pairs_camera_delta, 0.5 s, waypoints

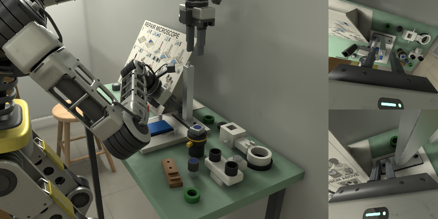R 51 -4 996, 67 50 55, 39 39 -83, 14. L 90 -176 878, 1 90 44, 48 39 -79, 40. Base. Camera 484, -1 -90 -44

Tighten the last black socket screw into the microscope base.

R: position x=+0 y=+0 z=+0 rotation rx=-0.4 ry=-19.8 rz=-9.6 | L: position x=+0 y=+0 z=+0 rotation rx=+0.2 ry=+0.0 rz=-0.1 | base forward=+0 left=+0 turn_left=+0.0
